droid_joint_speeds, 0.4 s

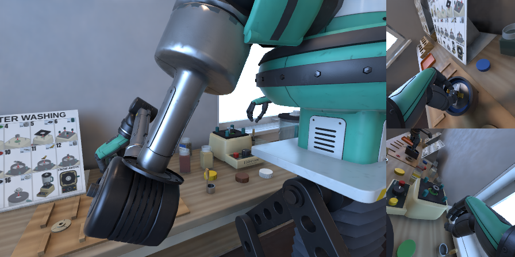R joints -61 139 14 77 -148 -45 -119, 539 -271 150, 12 24 -96, 42 87 26, 10, tips 15 35 124, 21 59 125, 4 60 125, -12 60 122, -27 62 109. L joints -6 29 0 119 -8 -107 83, 363 402 76, 0 0 -100, -16 -99 -1, 4, tips 15 -33 124, 16 -58 125, 7 -45 62, -10 -43 56, -22 -41 51. Torso joints 338. Base. Camera -214 372 343, 90 -37 -24, -38 -92 -3

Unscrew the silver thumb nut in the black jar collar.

[0.00, 0.00, 0.00, 0.00, 0.00, 0.00, 0.00, 0.90, 0.000, 0.000, 0.000, 0.000, 0.000, 0.000, 0.000, 0.000, 0.000, 0.000, 0.000, 0.000, 0.000, 0.000, 0.000, 0.01, -0.01, 0.00, -0.01, -0.01, -0.02, 0.02, 0.94, -0.004, 0.038, 0.011, -0.007, -0.039, 0.014, 0.000, 0.000, 0.000, 0.000, 0.000, 0.000, 0.000, 0.000, 0.000, 0.000, 0.000, 0.000, 0.000]
